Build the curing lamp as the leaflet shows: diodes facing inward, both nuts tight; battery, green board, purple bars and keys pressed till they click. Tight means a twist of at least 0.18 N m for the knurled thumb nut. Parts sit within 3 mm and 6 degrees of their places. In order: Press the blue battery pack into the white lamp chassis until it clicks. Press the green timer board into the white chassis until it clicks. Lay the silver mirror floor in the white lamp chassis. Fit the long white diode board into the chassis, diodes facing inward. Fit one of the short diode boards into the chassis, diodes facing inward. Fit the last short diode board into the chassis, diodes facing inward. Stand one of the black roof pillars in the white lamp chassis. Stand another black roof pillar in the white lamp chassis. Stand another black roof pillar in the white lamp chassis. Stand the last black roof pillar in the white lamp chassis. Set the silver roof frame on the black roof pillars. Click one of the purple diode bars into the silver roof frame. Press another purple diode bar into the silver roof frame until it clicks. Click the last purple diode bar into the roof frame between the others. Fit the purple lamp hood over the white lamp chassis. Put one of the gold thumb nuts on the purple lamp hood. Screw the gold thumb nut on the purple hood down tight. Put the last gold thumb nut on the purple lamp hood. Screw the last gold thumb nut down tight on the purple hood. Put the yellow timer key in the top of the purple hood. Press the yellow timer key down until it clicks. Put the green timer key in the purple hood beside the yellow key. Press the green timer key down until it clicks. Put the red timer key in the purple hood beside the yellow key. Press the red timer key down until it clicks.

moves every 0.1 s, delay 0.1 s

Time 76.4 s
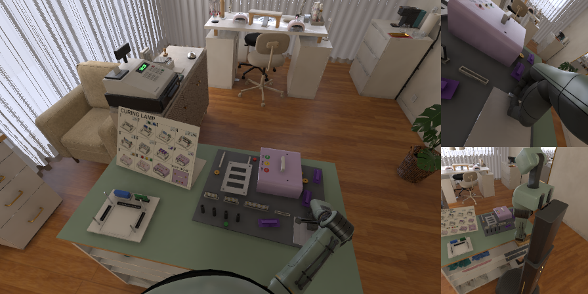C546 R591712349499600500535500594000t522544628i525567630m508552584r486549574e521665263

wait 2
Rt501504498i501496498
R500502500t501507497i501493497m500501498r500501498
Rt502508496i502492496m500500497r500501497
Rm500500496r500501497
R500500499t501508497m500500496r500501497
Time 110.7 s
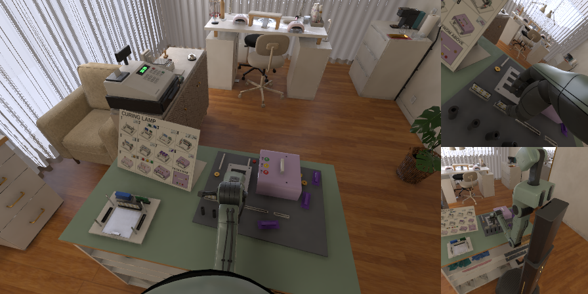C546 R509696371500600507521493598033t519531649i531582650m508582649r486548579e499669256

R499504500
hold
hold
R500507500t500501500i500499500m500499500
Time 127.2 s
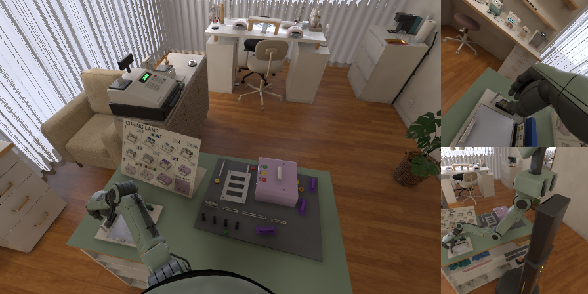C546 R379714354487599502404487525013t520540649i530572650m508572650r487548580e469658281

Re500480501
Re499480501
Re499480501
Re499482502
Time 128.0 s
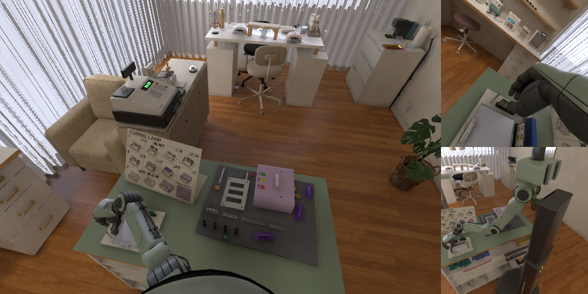C546 R380728353487599502404487525013t520540649i530572650m508572650r487548580e468657283

hold
hold
hold
R503495499t500498500i500501500m500502500
R506489498t500495500i500505500m500505500
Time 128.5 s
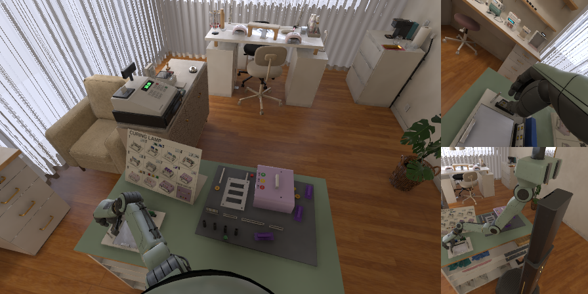C546 R380728353487599502404487525013t520540649i530572650m508572650r487548580e468657282

R514485496t500491500i500508500m500509500
R524485493500499500500t500492500i500508500m500508500
R535488490499498500500
R545491488499496499500
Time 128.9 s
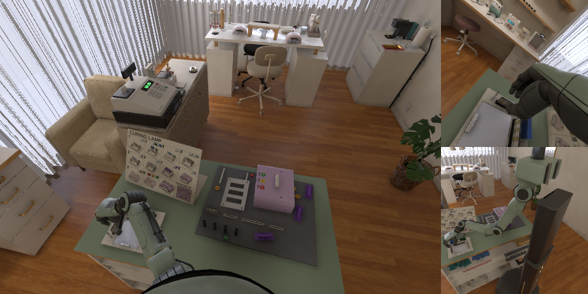C546 R388721351487599502404487524030t519532649i530580650m509581649r487548580e476662276

R552496487499494498500
R555499488499492498500
R556501491499489497500
R556501494499487496500
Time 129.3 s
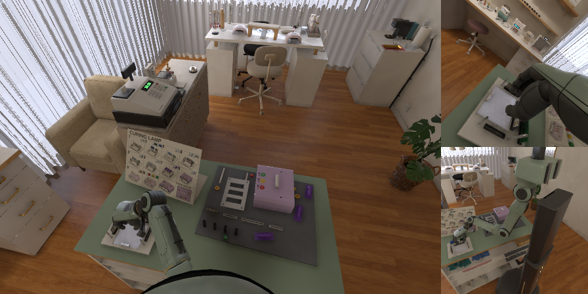C546 R410720346488599501402488514032t519531649i530581650m509582650r487548580e486666269

R554501498499485496500
R552501501499483495500
R550502505499481495500
R547502509500480494500
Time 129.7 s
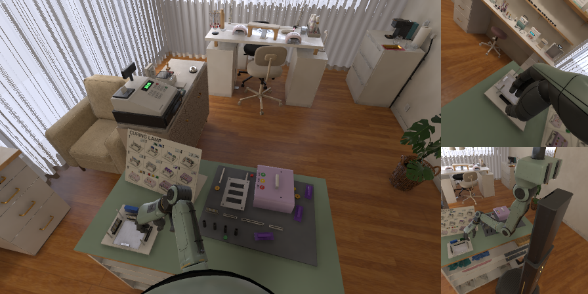C546 R434720345494600499401494491032t519531649i530581650m509582650r487548580e491665272

R545502512500479494500
R543501515500478494500
R541501517501478494500
R540502519502477494500
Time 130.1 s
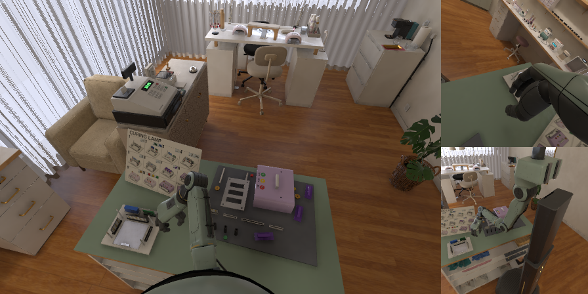C546 R454721351501600500408501460032t519531649i530581650m509582650r487548580e492661284

R538502520503476494500
R536501521503475494500
R534502522503475495500
R533503522504475495500
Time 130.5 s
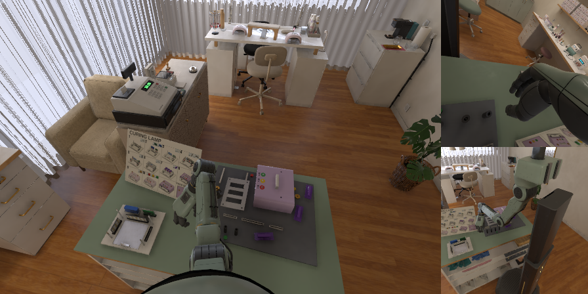C546 R471722360507600507429510430032t519531649i530581650m509582650r487548580e493654298

R531503522505476496500
R529503521505476496500
R525503518505478497500
R521504515504482498500
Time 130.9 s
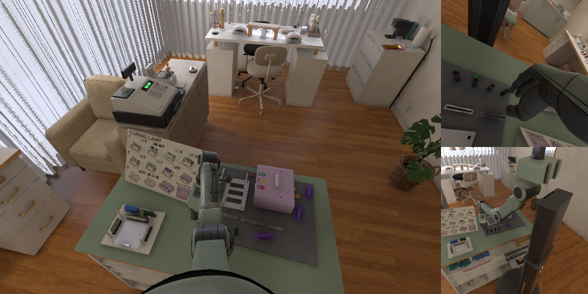C546 R485724370507598517462519409032t519531649i530581650m509582650r487548580e494648305

R517505513503485498500
R513505510503488498500
R507507506502493499500
R503509502
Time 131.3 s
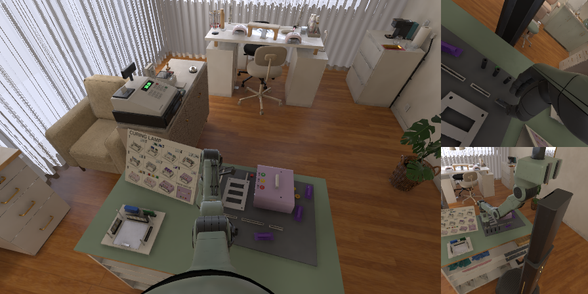C546 R491726374505597522479523405032t519531649i530581650m509582650r487548580e494646308

R501506500
hold
hold
hold
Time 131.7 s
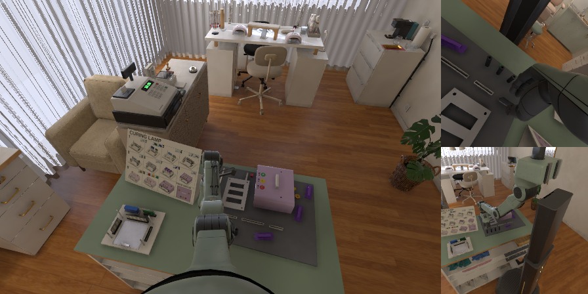C546 R491728375506597522479523405032t519531649i530581650m509582650r487548580e494646309

R500507501501500499500t500504500i500498500m500497500
R500513501t500506500i500496500m500496500
R500515501m500496500
R500513501t500505500i500496500m500495500
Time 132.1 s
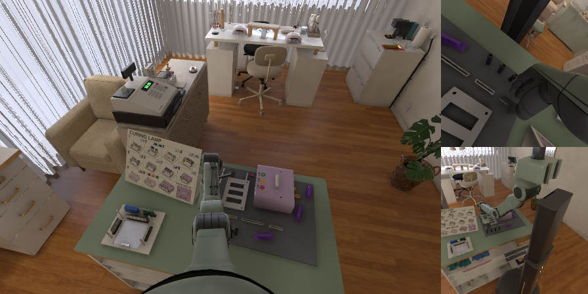C546 R491733375506597523480524405024t520536649i530578650m508578650r487548580e494644311

R500510500t500504500i500496500m500496500
R500506499t500504500i500496500m500495500
Rt500504500i500496500m500495500
R500501500t500504500i500496500m500495500
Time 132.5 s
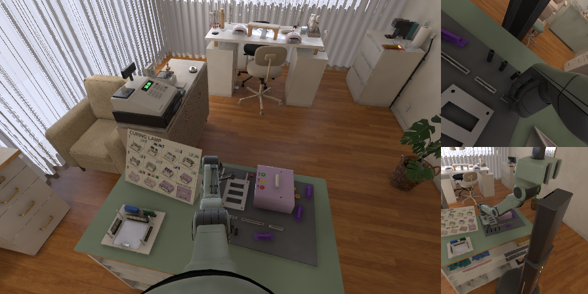C546 R491736375506597523480524405014t520540649i530574650m508573650r487548580e494643312

Rt500504500i500496500m500495500
R500500500t500504500i500496500m500495500
Rt500504500i500496500m500495500
Rt500504500i500496500m500495500
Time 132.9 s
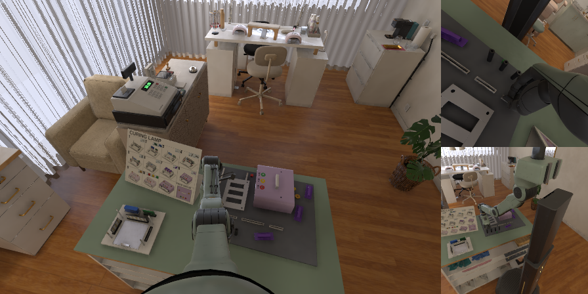C546 R491736375506597523480524405004t520545649i530569650m509567650r487548580e494643312

Rt499500500i500495500m499500500
Ri500495500
R500498500t500504499i500499500m500497499
R500495500t501511497i499498499m500494498r500500498
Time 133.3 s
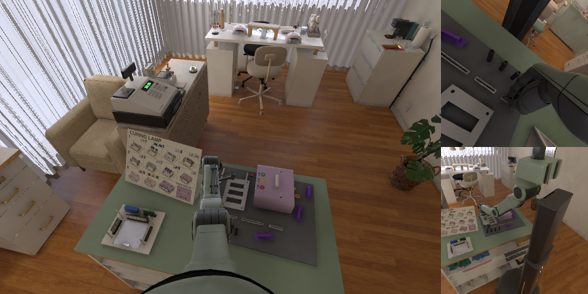C546 R491736375506597523480524405003t519544649i531566650m508566650r487548580e494643312

R500491500t502517494i499496497m500492497r500500496
R500489500t502517494i499493497m499492496
R500493500i499493497r500500496
Rt501514495i498492497m499491496r500500497
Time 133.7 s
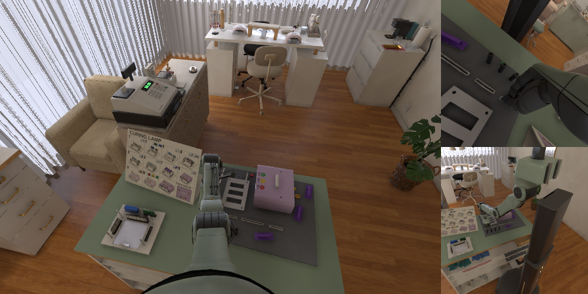C546 R491732375506597523480524405000t520548648i531567650m508565650r487548576e494645310

Rr500500497
Rr500501497
hold
Rr500501497
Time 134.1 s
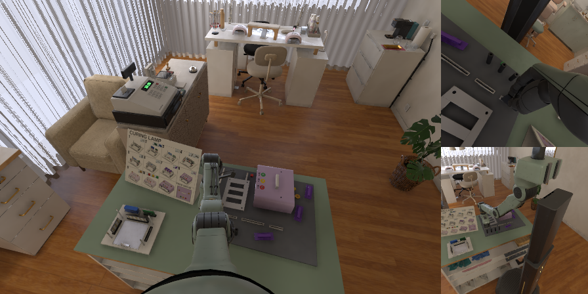C546 R491732375506597523480524405000t520548648i530567650m508565650r487549572e494645310

R500499500
R500494500500501500500r500501497
R499488499500502500500
R497484498499507501500
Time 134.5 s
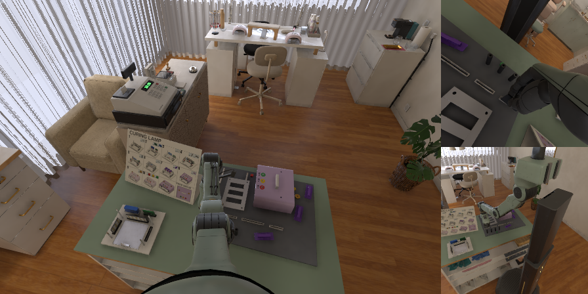C546 R491729375507597523478524405000t520548648i530567650m508565650r486550569e494646309

R495482496498512501500r500501499
R492482494497519502500
R489484492496524503500
R487486491496528504500
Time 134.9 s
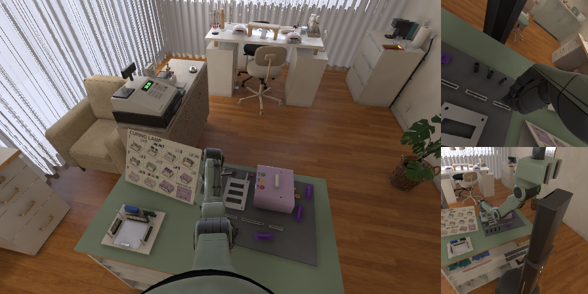C546 R488722372509598517453519414000t520548648i530567650m508565650r486551568e496648306

R485488489496531504500
R483491486496532505500
R481493485497531506500
R479496484497531506500
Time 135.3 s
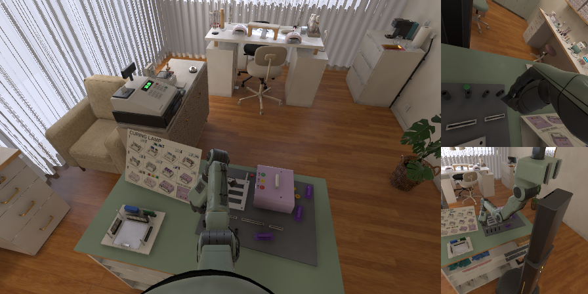C546 R479717365508599506414510449000t520548648i530567650m508565650r486551568e498654297

R476499483498530506500
R472501481499528506500
R468502479500527506500
R461502478500524505500
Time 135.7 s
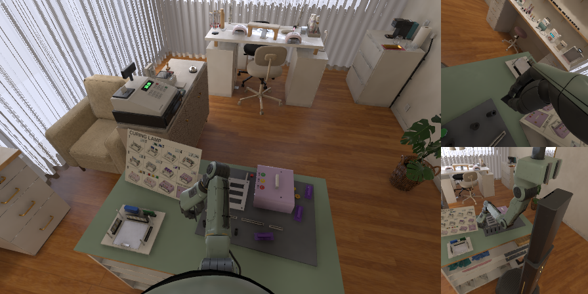C546 R468717358503600503401503485000t520548648i530567650m508565650r486551568e497663280

R455503478501520505500
R449505480501515504500
R444507483501510503500
R442508488501506502500
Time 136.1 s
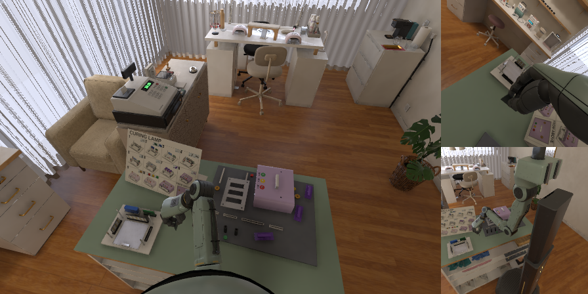C546 R446719349499600503400499509000t520548648i530567650m508565650r486551568e494667266

R444509492
R450511495500501501500t501513496m499491495
R457513497
R467514498
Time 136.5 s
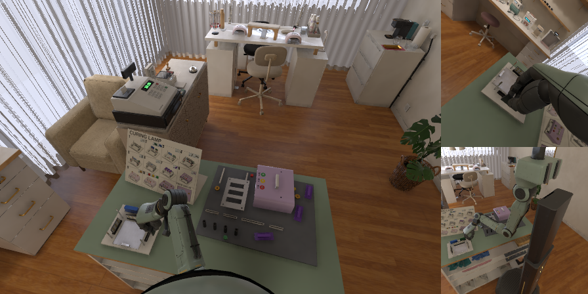C546 R424723346499600502401498512000t520547648i530566650m508564650r486551568e488666267

R477516498
R488514500
R496511501
R500507500
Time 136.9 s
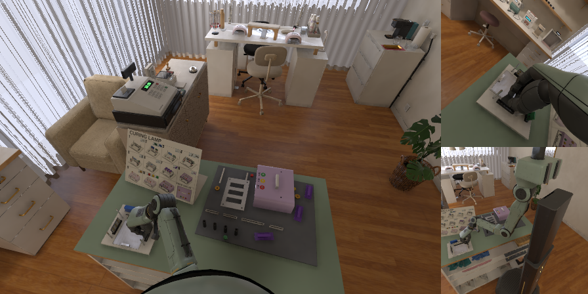C546 R417730346498600503401498512000t520547649i530566650m508564650r486551568e486666269

hold
hold
hold
hold
R500501500
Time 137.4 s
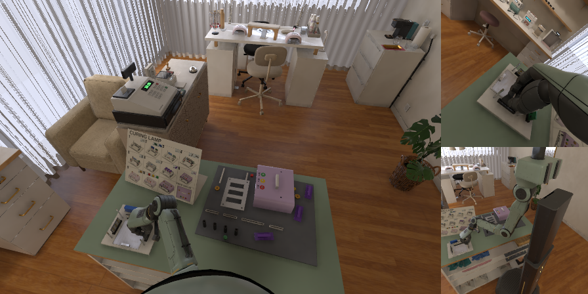C546 R418730346498600503401498511000t520547649i530566650m508564650r486551568e486666268

R500502500
R500503500
R500504500
R500505500
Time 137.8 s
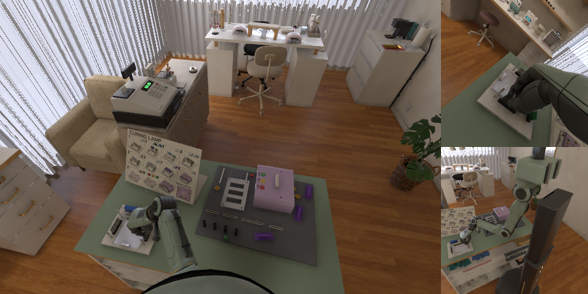C546 R418732346498600503401498511000t520547649i530566650m508564650r486551568e486666268

R500505500
R500505500
R500505500
R500504500
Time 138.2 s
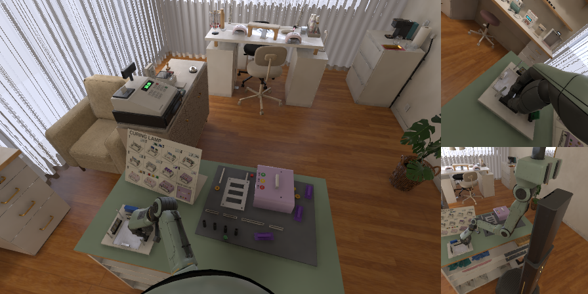C546 R418734346498600503401498511000t520547649i530566650m508564650r486551568e486666269

R500503500
hold
R501499500
hold
